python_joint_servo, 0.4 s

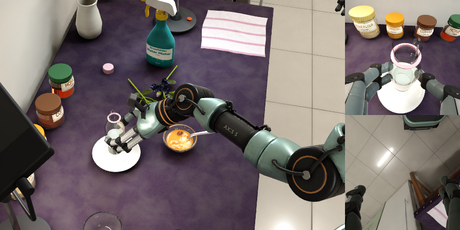R joints 27 0 87 0 -114 -90, 544 -237 173, 0 0 -100, 0 100 0, 126, tips 0 -75 146, 12 74 147, -12 74 147. L joints 4 30 78 -9 -49 146, 551 575 85, 53 54 -66, 71 -71 -1, 37, tips 0 30 145, 12 -24 146, -12 -25 147. Torso joints 789. Camera -157 951 1037, 53 -41 -74, -57 -82 4
right.servo_j([0.470, -0.001, 1.526, -0.003, -1.995, -1.572])
right.gripper.move(0.126)
right.move_thumb(0.000, -0.075, 0.146)
right.move_index(0.012, 0.074, 0.147)
right.move_middle(-0.012, 0.074, 0.147)
left.servo_j([0.065, 0.531, 1.357, -0.153, -0.849, 2.548])
left.gripper.move(0.037)
left.move_thumb(0.000, 0.030, 0.145)
left.move_index(0.012, -0.024, 0.146)
left.move_middle(-0.012, -0.025, 0.147)
torso.move(0.789)

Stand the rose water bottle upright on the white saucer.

left.servo_j([0.062, 0.530, 1.340, -0.143, -0.837, 2.544])
left.gripper.move(0.023)
left.move_thumb(0.000, 0.003, 0.135)
left.move_index(0.012, -0.004, 0.139)
left.move_middle(-0.012, -0.003, 0.140)
